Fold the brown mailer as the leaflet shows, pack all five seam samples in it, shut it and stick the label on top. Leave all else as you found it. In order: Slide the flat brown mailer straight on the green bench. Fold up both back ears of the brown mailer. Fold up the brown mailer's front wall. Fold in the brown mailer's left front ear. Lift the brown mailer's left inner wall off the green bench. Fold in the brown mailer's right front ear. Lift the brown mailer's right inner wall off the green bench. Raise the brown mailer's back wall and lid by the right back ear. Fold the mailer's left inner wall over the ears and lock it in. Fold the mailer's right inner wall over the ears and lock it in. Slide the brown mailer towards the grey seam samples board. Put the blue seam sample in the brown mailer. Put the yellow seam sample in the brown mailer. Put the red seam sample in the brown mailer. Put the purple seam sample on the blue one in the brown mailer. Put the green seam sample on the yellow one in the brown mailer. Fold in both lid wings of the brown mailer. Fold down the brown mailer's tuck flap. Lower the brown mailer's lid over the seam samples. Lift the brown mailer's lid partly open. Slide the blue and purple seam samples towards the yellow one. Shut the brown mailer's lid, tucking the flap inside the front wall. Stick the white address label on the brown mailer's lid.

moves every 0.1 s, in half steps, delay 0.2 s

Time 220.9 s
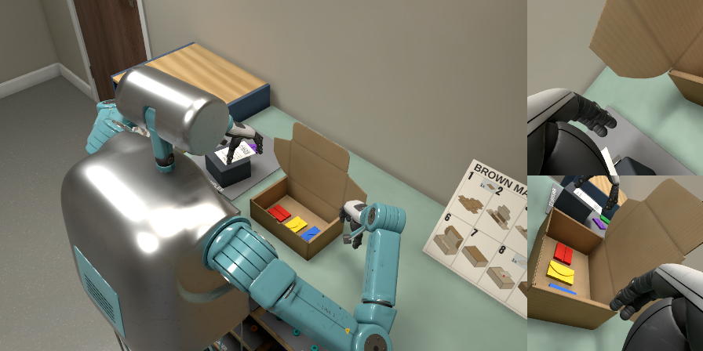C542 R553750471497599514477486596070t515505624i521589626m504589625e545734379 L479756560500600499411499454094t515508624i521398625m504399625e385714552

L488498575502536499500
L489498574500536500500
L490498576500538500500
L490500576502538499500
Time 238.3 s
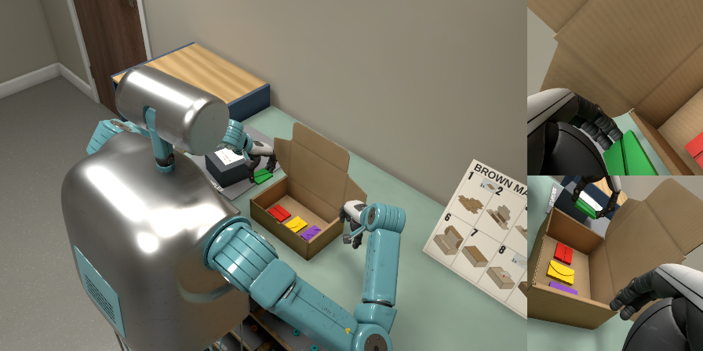C542 R553750471497599513477486596070t515505624i521589626m504589625e546734379 L498756530499600500427499432055t515492624i521422625m504421625e417727547

L578500424
L572506429
L562520439499502498500
L541548461
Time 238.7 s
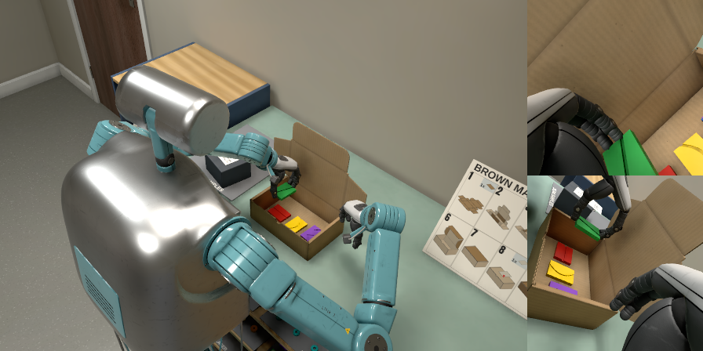C542 R553750471497599513477486596070t515505624i521589626m504589625e546734379 L515756514499600500426499433055t515492624i521422625m504421625e438729538

L518574481e498524481
L504586495e483526488
L500584500e479526489
L498564501
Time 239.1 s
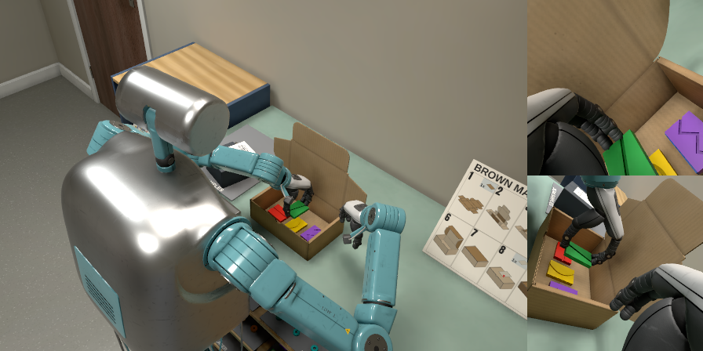C542 R553750471497599514477486596070t515505624i521589626m504589625e546734379 L520770509499600500425499434055t515492624i521422625m504421625e441734532

L498542501
L498520501502500499500
hold
L500500500
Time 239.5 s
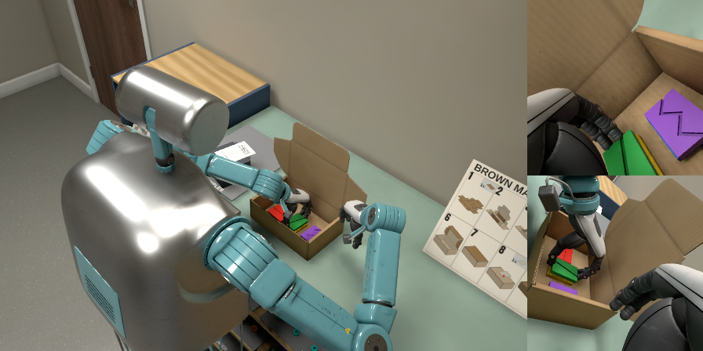C542 R553750471497599514477486596070t515505624i521589626m504589625e546734379 L520780509500600500425500434055t515492624i521422625m504421625e438737530

hold
Lt501490500i499507499m500504500
Lt500496500i500502500m500501500
Lt500501500i500499500m500499500
Lt500501500m500498500
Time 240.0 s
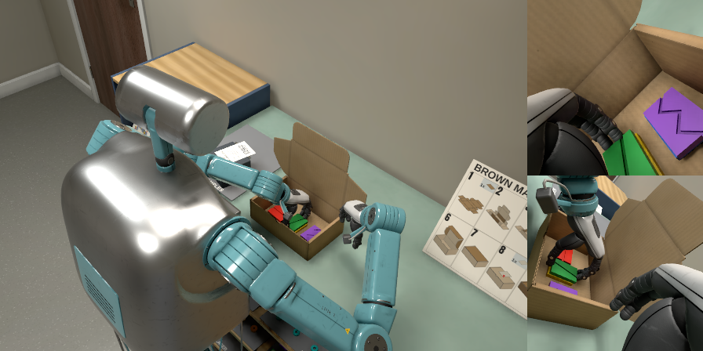C542 R553750471497599514477486596070t515505624i521589626m504589625e546734379 L520780509500600500425500434056t516493624i521421625m504421625e438737530

Lt500502500i500498500m500498500
Lt500502500i500498500m500497500
Lt500505500i500492500m500493500
Lt500509500i500486500m500488500
Lt500507500m500489500
Lt500502500
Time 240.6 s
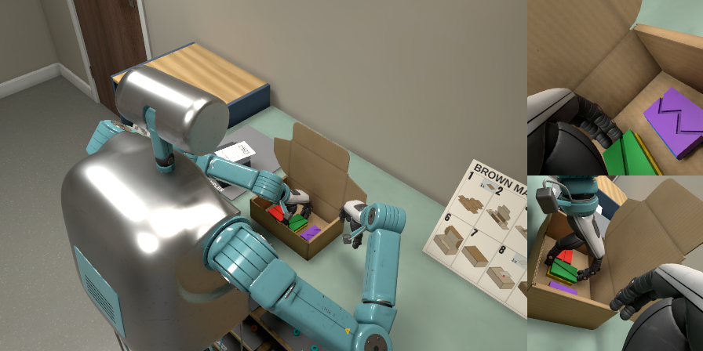C542 R553750471497599514477486596070t515505624i521589626m504589625e546734379 L520780509500600500425500434067t515497624i521415626m504415625e438737530

hold
L500498500
hold
L502498499
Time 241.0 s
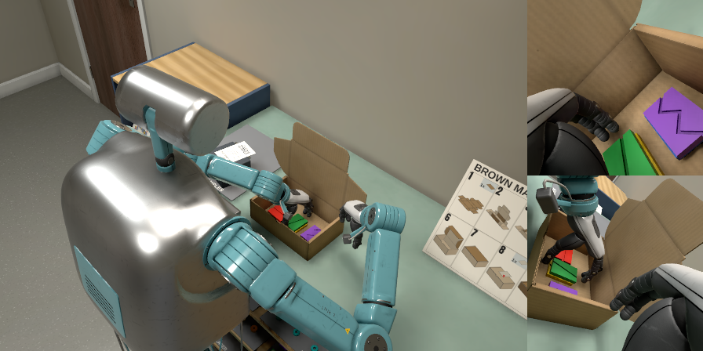C542 R553750471497599514477486596070t515505624i521589626m504589625e546734379 L520780509500600500425500434080t515501624i521406626m504406625e438737530

L502494499
L499464498
L496432498
L496414501
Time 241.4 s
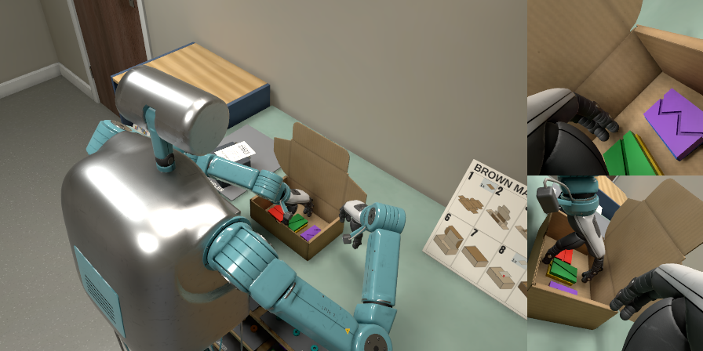C542 R553750471497599514477486596070t515505624i521589626m504589625e546734379 L520778509500600500425500434080t515501624i521406626m504406625e439736531

L492410503500502500500e518464519
L481424515502510499500
L465446530506520498500
L452466545509526495500
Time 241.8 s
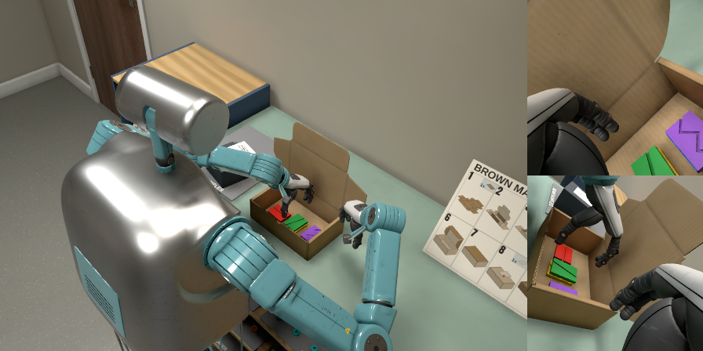C542 R553750471497599514477486596070t515505624i521589626m504589625e545734379 L519760509501600500424501435080t515501624i521406626m504406625e441730535

L445476553509530493500
L442484555508532494500
L442484555508534494500
L442484555508534494500e388460541
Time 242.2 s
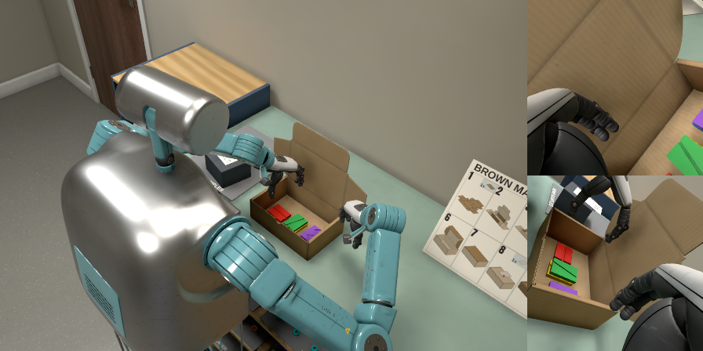C542 R553750471497599514477486596070t515505624i521589626m504589625e545734379 L508753519506600506413508452080t515501624i521406626m504406625e423726546

L440484557509532493500e385452534
L440484557509532493500
L440484557508534494500
L442484555508534494500
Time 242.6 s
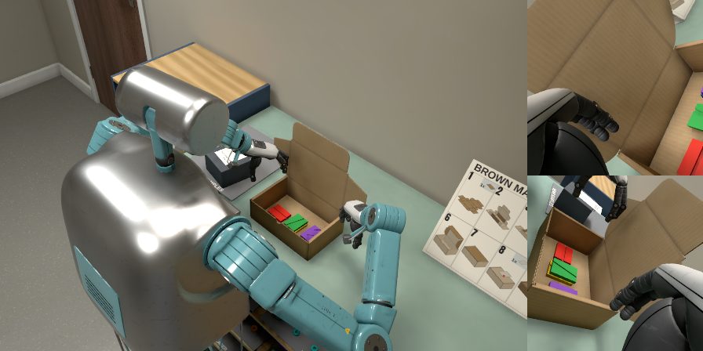C542 R553750471497599514477486596070t515505624i521589626m504589625e546734379 L496749531513599511404515476080t515501624i521406626m504406625e398717553

L445484553508530494500
L466490534506518495500
hold
hold
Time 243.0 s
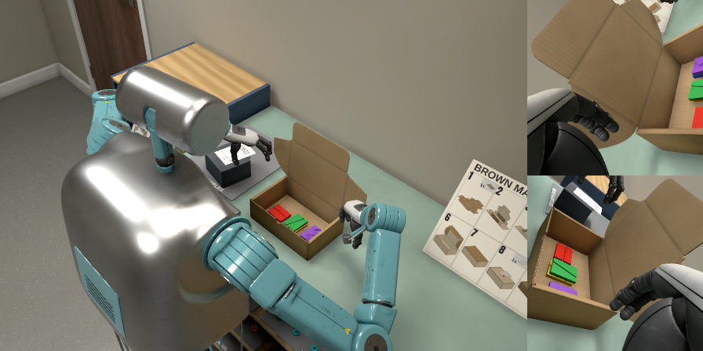C542 R553750471497599514477486596070t515505624i521589626m504589625e546734379 L484746543520597514402520500080t515501624i521406626m504406625e379706553

L502500499
R500498500501498502500 L500498500500502500500t500497500i500502500m500503500
R505492506506488498500 L506494505500516497500t500495500i500504500m500505500
R510486513512478496500 L515490509502530493500i500504500
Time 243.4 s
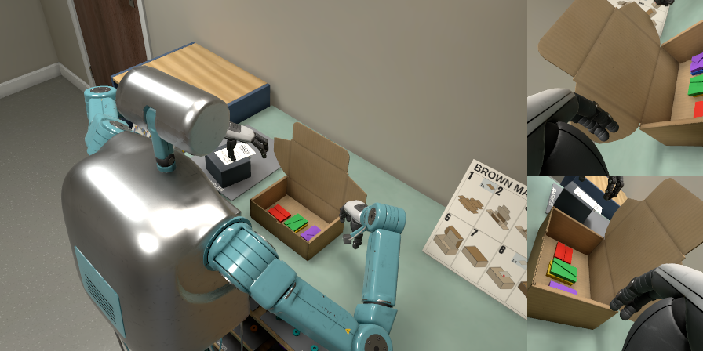C542 R553750471497599514477486596070t515505624i521589626m504589625e546734379 L484746543521597514402521501080t515501624i521406626m504406625e379705552

R511482517512474496500 L517488512504536492500t500497500i500502500m500501500
R511482517514474495500 L515488513504536492500t500490500i500506500m500504500
R511482517514474495500 L517488512505536491500t500498500i500501500m500501500
R512482516514474495500 L517488512504536489500t500501500
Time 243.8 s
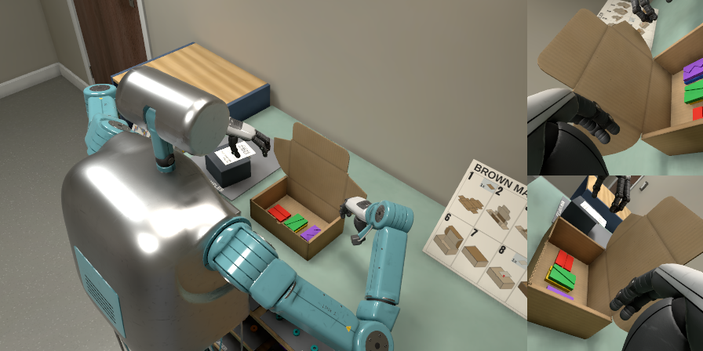C542 R555747474497598521461480590070t515505624i521589626m504589625e547733383 L487743545528596511406525523071t516496624i521409625m504410625e380704553

R512482516514472495500 L517488512503536490500m500498500
R512482516514472495500 L517488512504536492500m500499500
R512482516514474495500 L519488511505536491500
R512484516514474495500 L517488512505538491500
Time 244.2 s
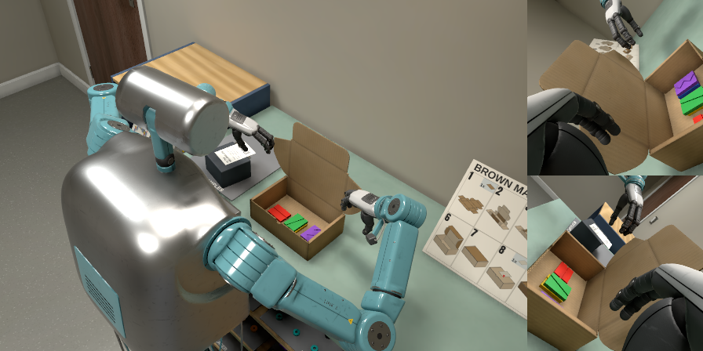C542 R557743478496595530443473578070t515505624i521589626m504589625e549732389 L491741548536593505417530547069t515495625i521411626m504411625e384705554

R513484517514474495500 L516488511504538492500t500501500
R512482519514474495500 L517488512504536492500
R512482516514474495500 L518488514505536491500
R512482516512474496500 L517488512505536491500
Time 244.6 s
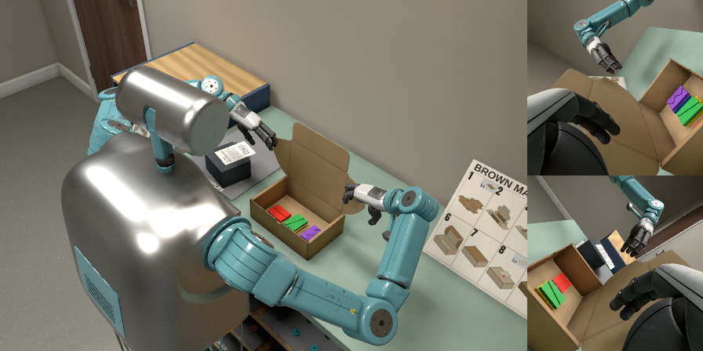C542 R560739482492592539428468562070t515505624i521589626m504589625e551730396 L494738550542590496435533569069t515495625i521411625m504411625e393709555

R512484516512474496500 L519488511504536492500e556498504
R512484516514474495500 L517488512504534492500
R507490509508484497500 L511492507504520495500
R502496503 L504498502502506499500
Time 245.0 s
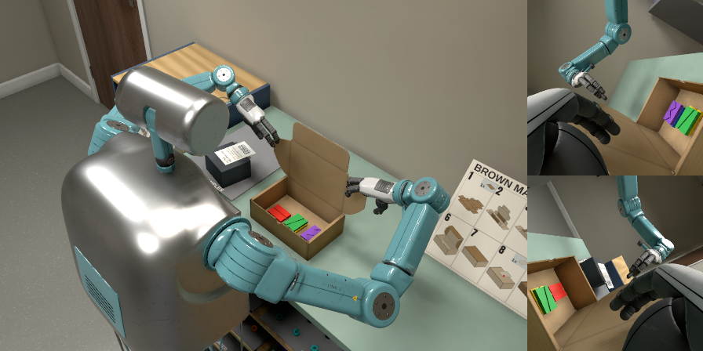C542 R562735486487588546416466543070t515505624i521589626m504589625e553726405 L498735552546588487459534584070t515496625i521411625m504411625e405710556

hold
hold
hold
hold
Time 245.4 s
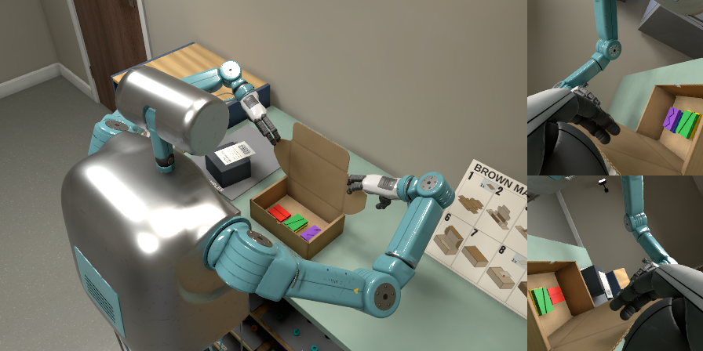C542 R563734487486587547414466538070t515505624i521589626m504589625e553725406 L499735553547587485464534587070t515496625i521411625m504411625e407709556

R500502500
R503502500
hold
hold
hold
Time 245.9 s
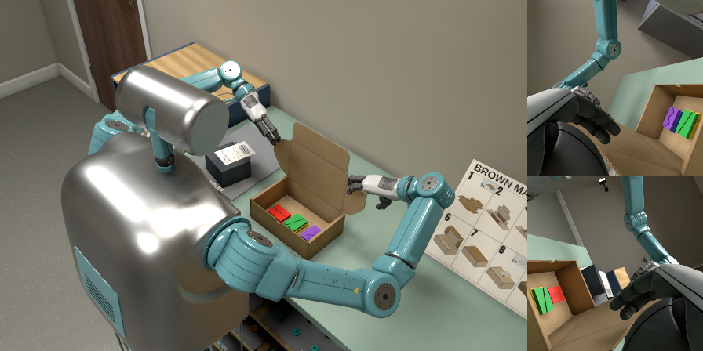C542 R563735487486587547414466538070t515505624i521589626m504589625e553725406 L499735553547587485464534587070t515496625i521411625m504411625e407709556

R497500512503484498500 L512502499500516497500
R494502528506470495500 L523502497504530495500
R488504537505470496500 L533502490504530495500
R480504536503478498500 L535504480502522496500
R467502539 L538504468
